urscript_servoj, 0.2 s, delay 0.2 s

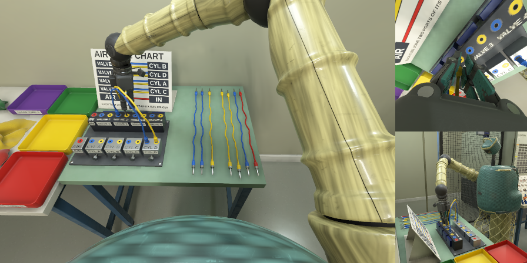R joints 117 -6 57 79 136 58 130, 705 305 956, -7 16 -98, -91 -42 0, 12. Torso joints 609. Camera 128 1 1454, 65 1 -76, 2 -100 0
servoj([2.0455, -0.1114, 0.9945, 1.3871, 2.3688, 1.0040, 2.2657])
rq_move(227)
set_torso([0.609])

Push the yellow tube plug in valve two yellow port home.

servoj([2.0365, -0.1145, 0.9897, 1.3828, 2.3649, 0.9985, 2.2642])
rq_move(255)
